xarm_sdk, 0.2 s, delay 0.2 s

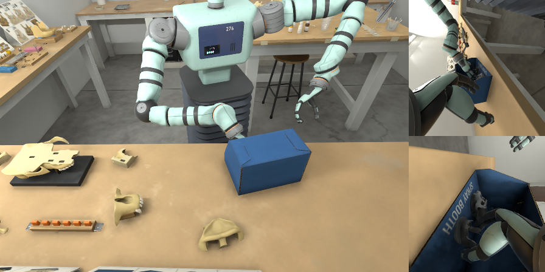R 518 -37 29, 62 -23 -75, 39 92 4, 56, tips 12 5 104, 18 73 105, 3 73 105. L 427 234 102, 64 -4 -77, 1 100 -5, 57, tips 13 -4 105, 18 -74 106, 3 -74 105. Base. Camera 993 -299 655, -72 16 -67, 26 96 -4
right.set_servo_cartesian([517.9, -37.4, 28.8, 176.6, 41.5, 154.7])
right.set_gripper_position(587)
right.move_thumb(12.2, 5.1, 104.1)
right.move_index(18.1, 73.5, 105.2)
right.move_middle(3.3, 73.2, 104.8)
left.set_servo_cartesian([427.1, 234.2, 102.2, -176.2, 39.8, -177.9])
left.set_gripper_position(602)
left.move_thumb(12.7, -4.3, 104.7)
left.move_index(17.9, -74.2, 105.5)
left.move_middle(3.3, -73.9, 105.0)
base.move(0.0, 0.0, 0.0)

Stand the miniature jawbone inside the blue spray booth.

right.set_servo_cartesian([454.4, -26.1, 61.7, 176.7, 41.5, 154.7])
right.move_thumb(12.3, 4.9, 104.1)
right.move_index(18.1, 73.7, 105.2)
right.move_middle(3.4, 73.4, 104.8)
left.set_servo_cartesian([426.8, 234.2, 102.2, -176.1, 39.8, -177.8])
left.set_gripper_position(606)
left.move_thumb(12.5, -4.2, 104.6)
left.move_index(18.7, -74.5, 104.8)
left.move_middle(3.3, -74.1, 105.1)
base.move(0.0, -0.1, 0.0)
